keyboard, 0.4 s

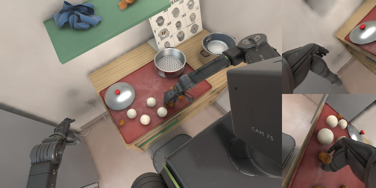R 82 771 318, 9 100 2, -97 9 -22, 23, tips 13 14 105, 13 64 105, 5 37 63, -8 33 56, -18 33 51. L -388 586 128, -4 100 8, 41 9 -91, 81, tips 13 10 103, 18 -89 104, 3 -90 105, -11 -90 102, -24 -88 86. Base. Camera 793, -11 89 45, 99 13 0

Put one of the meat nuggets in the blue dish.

R> x7 thumb -1 5 0 index 1 -6 0
